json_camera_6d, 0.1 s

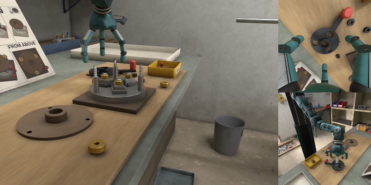R -126 -129 821, -2 94 34, 21 33 -92, 126, tips 0 -72 153, 62 36 153, -62 36 153. Base. Camera 237, 2 -94 -34
{"arm": {"position": [-0.126, -0.129, 0.821], "rotation": [0.978, -0.050, 0.201, 0.206, 0.335, -0.919], "gripper": 0.126, "thumb": [0.000, -0.072, 0.153], "index": [0.062, 0.036, 0.153], "middle": [-0.062, 0.036, 0.153]}, "base": [0.000, 0.000, 0.000]}

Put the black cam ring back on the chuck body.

{"arm": {"position": [-0.125, -0.120, 0.824], "rotation": [0.978, -0.050, 0.201, 0.206, 0.335, -0.920], "gripper": 0.126, "thumb": [0.000, -0.072, 0.153], "index": [0.062, 0.036, 0.153], "middle": [-0.062, 0.036, 0.153]}, "base": [0.000, 0.000, 0.000]}
